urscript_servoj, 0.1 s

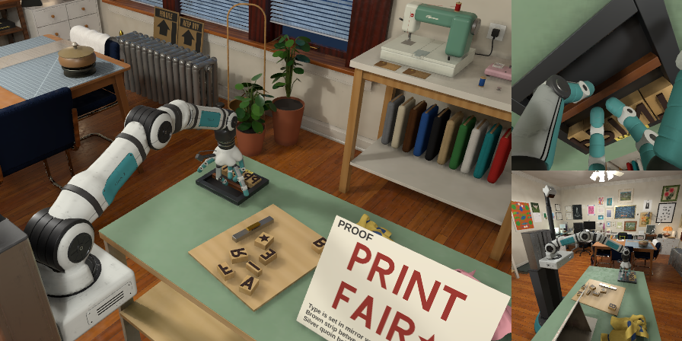R joints -12 65 52 -1 58 13, 779 147 29, 7 0 -100, 100 -1 7, 23, tips 0 -19 147, 111 -36 129, 11 16 147, -12 17 147, -111 -36 129. Torso joints 653. Base. Camera -299 -827 1044, 65 52 -56, 63 -78 1
servoj([-0.2062, 1.1352, 0.9147, -0.0183, 1.0163, 0.2216])
rq_move(217)
set_thumb([0.000, -0.019, 0.147])
set_index([0.111, -0.036, 0.129])
set_middle([0.011, 0.016, 0.147])
set_ring([-0.012, 0.017, 0.147])
set_little([-0.111, -0.036, 0.129])
set_torso([0.653])
set_base([0.000, 0.000, 0.0000])

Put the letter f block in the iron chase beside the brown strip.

servoj([-0.2063, 1.1190, 0.9225, -0.0183, 1.0246, 0.2216])
rq_move(216)
set_index([0.111, -0.036, 0.130])
set_middle([0.012, 0.016, 0.148])
set_ring([-0.012, 0.017, 0.148])
set_little([-0.111, -0.036, 0.130])
set_base([0.000, 0.000, 0.0001])
